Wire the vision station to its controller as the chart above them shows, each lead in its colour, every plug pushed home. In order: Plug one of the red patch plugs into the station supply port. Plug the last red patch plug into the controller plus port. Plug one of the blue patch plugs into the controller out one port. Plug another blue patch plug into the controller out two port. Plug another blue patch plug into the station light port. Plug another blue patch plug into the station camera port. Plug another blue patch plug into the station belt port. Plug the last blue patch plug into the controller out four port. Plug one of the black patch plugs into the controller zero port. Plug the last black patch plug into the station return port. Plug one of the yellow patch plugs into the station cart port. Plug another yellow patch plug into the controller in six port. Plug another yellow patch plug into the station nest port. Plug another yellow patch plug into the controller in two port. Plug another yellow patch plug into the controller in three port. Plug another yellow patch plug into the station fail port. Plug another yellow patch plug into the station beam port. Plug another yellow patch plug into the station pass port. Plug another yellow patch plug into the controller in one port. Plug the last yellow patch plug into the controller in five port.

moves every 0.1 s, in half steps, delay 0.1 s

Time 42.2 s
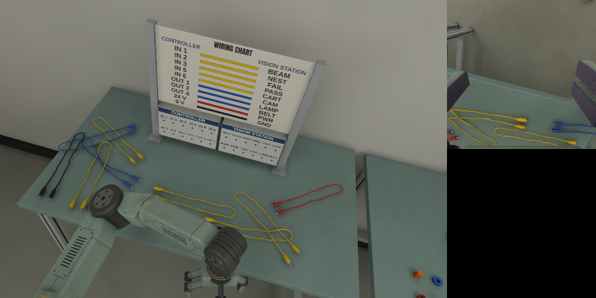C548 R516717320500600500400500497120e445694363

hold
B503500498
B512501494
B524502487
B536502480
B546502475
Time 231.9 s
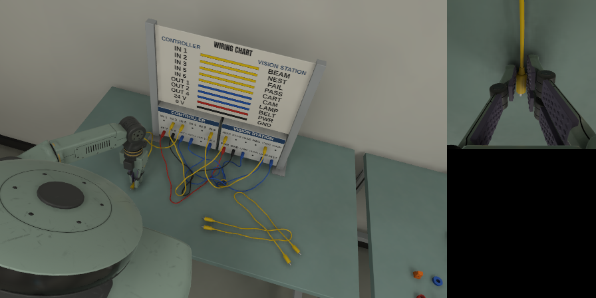C548 R443755429497599489596499470012e381682373

hold
R496500500
R496474498
R496446498
R498426498
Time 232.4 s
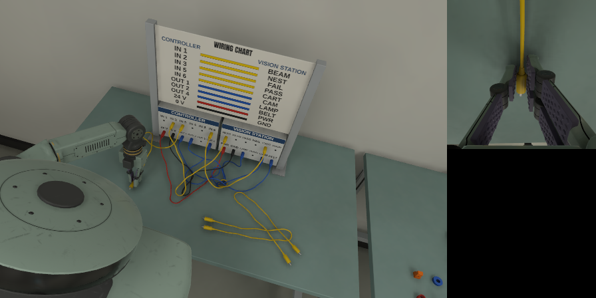C548 R443751429497599489596500471012e381681373

R498434500
R500458502
hold
hold
hold
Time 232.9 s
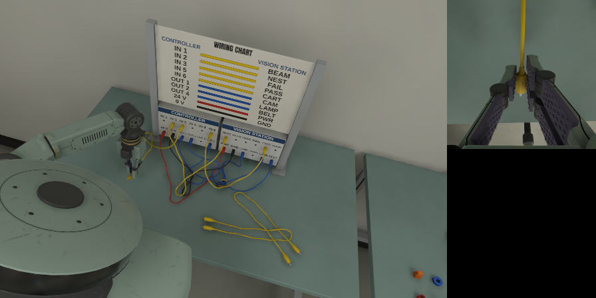C548 R443740429497599489596500471012e382675370

R532494499500520500500
R566486500500542500500
R600480501500566500500
R618476504500582500500
R624478506500592500500
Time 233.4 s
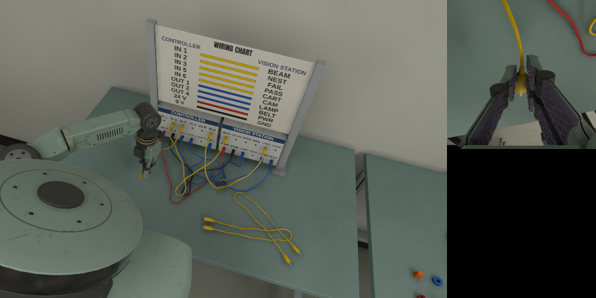C548 R458737429493599490579500439012e388675379

R614482510500590500500
R610482510500592498500
R608480508500592498500
R606480503500590498500
R610480502500592498500
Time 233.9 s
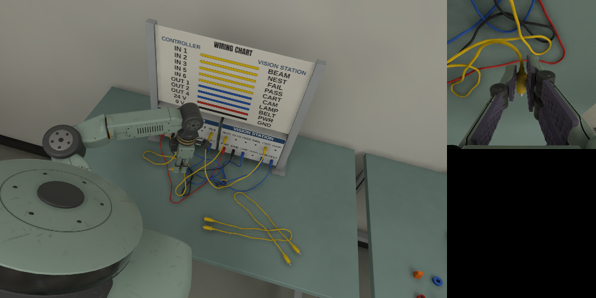C548 R488732431488599498507499400012e408676399

R606482503502592500500
R604482503502592500500
R606482503500594498500
R606482503500590498500
R612480504500592498500
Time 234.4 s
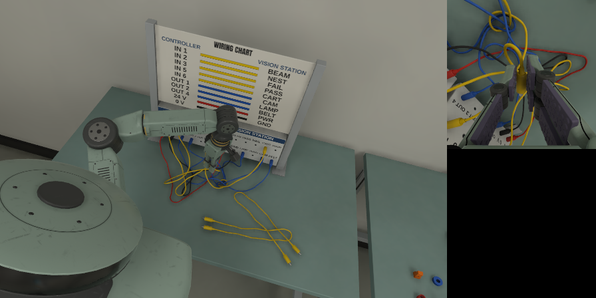C548 R516727431491599507430499428012e431678411

R616478506502592498500
R620484512502592498500
R615492524502588498500
R590506547502574498500
R562518568500562498500
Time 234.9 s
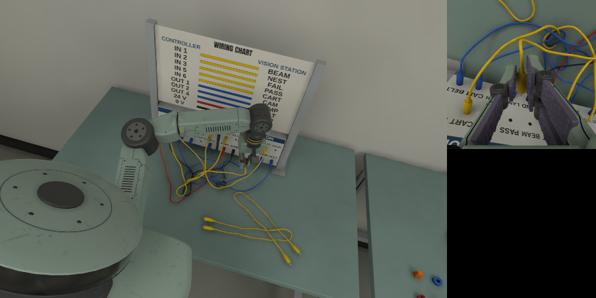C548 R546723434500599511400499502012e456681415

R532518563502534498500
R514512547502512498500
R505504528
R499502520
R498502514
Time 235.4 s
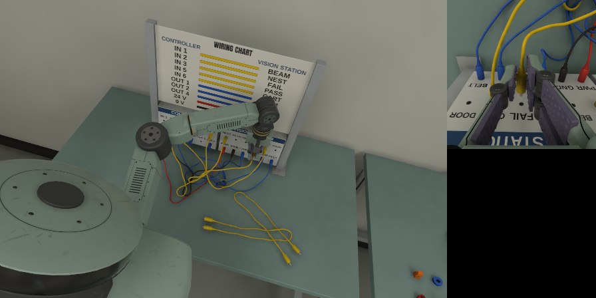C548 R553726447503599511403500523012e466684416

R500502510
hold
hold
hold
hold
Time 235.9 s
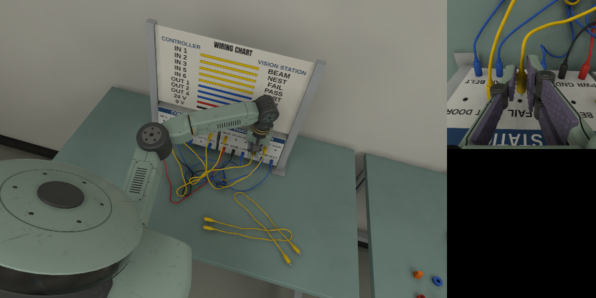C548 R553726448503599512403500522012e466685416

hold
R502498506500502500500
R506498512
R505498516
R503498516
R503498516
R503498516
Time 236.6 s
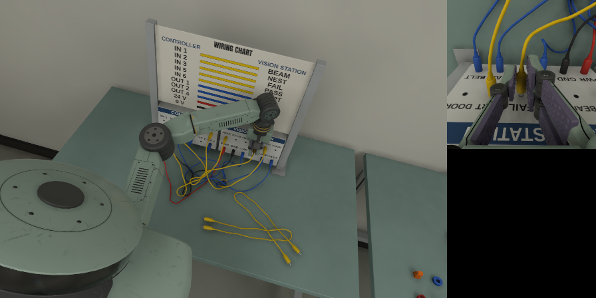C548 R554726451503599511403500524012e468685415

R503498516
R504498514
R502498512
R502498508504500498514
R500498504
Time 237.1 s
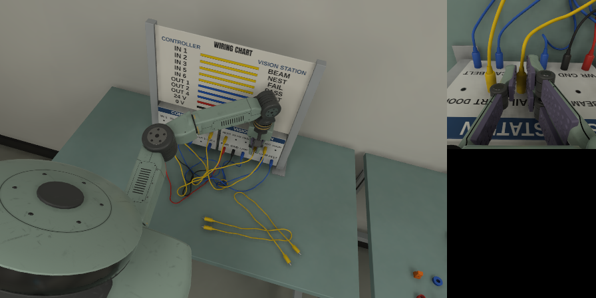C548 R554726453502599510403500523012e470685415

R498498496
R498498494500500500493
hold
hold
hold
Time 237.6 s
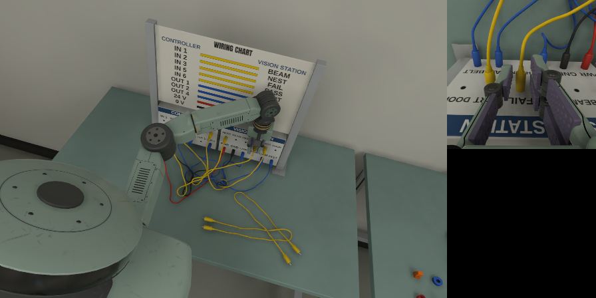C548 R554725453503599512403500523019e470684415

hold
hold
R500500500500500500511
hold
hold
hold
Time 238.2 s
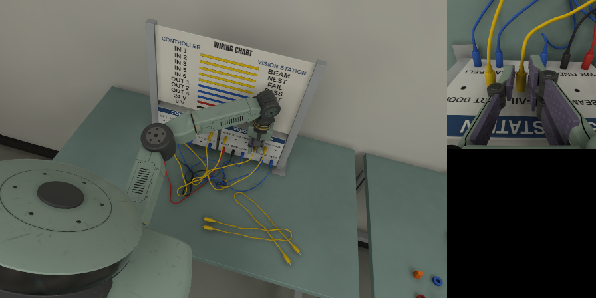C548 R554725453503599512403500523020e470684415

R500488494500498500500
R500468486500494500500
R505456464500472500500
R516464432500438500500
R525484413500414500500
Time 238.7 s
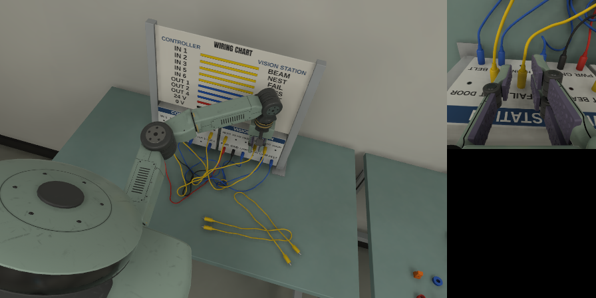C548 R554720450502599512401500515024e470681414

R525504411500406502500
R523516413498404502500
R521522417498402500500
R523524419500402500500
R523526423500404500500
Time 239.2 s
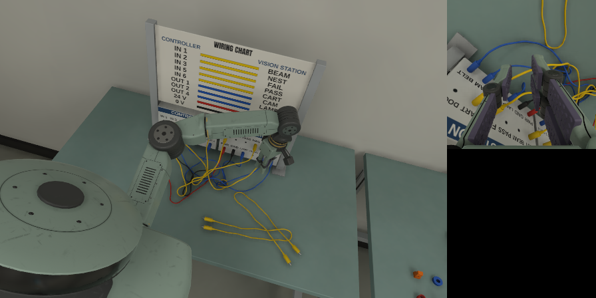C548 R560721427492599509422500437024e477677411

R522528425498404500500
R520526425498402500500
R520522425500404500500
R522522425500404500500
R522522429500404498500
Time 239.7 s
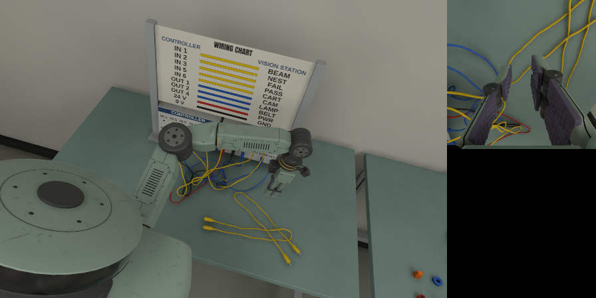C548 R566727406488599500499500400024e484676409

R520522431500404500500
R520520431498404500500e510498494
R520520431498404498500e508498496
R520524429498402500500e508514502
R520526427500404500500e512516502
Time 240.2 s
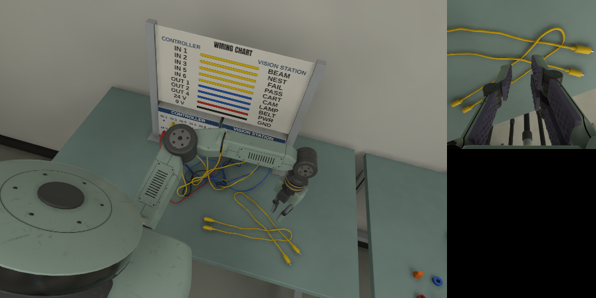C548 R572733387493599491576500435024e487675407

R523528423500406500500e516522503
R525524421500408500500e518512497
R523522423498416500500
R520520431500426498500
R518518443500440498500
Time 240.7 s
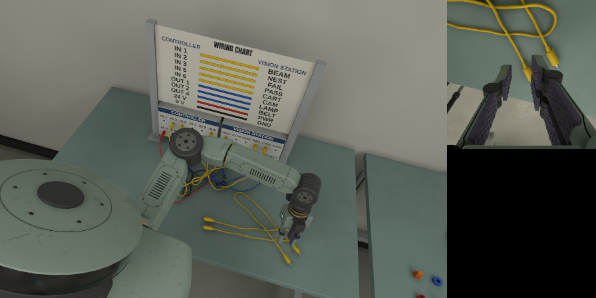C548 R577740367502599488599500513024e492678406

R513514456498456500500
R509510470498470500500
R504504486
hold
R500500502500500500500
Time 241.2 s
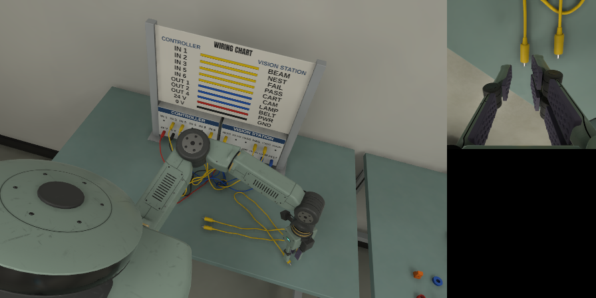C548 R580743357506599490588500547024e496674403

hold
R498510506
R494524514
R491540522
R493548524
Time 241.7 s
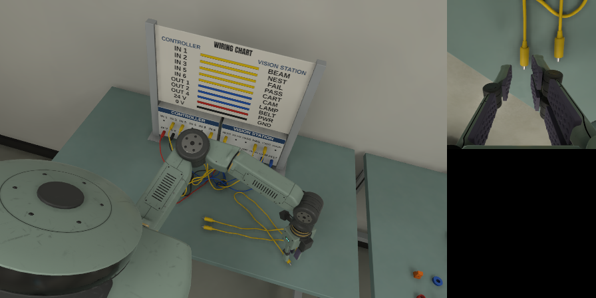C548 R580745358506599490588499548024e495675403

R497542516
R500530506502500500500
R500516502
hold
hold
